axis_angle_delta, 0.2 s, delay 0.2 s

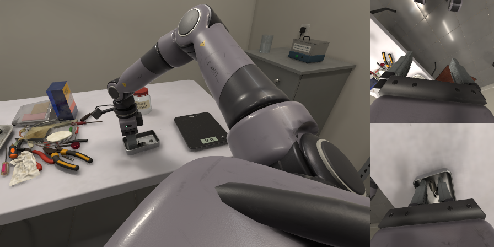R 489 -446 19, 0 0 -100, 71 -70 0, 29. L 403 -6 292, 0 0 -100, 0 100 0, 94. Camera 98 -80 434, 37 -75 -55, -89 -45 0

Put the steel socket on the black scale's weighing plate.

right position: 0.0 0.0 0.0; gripper: 0.0
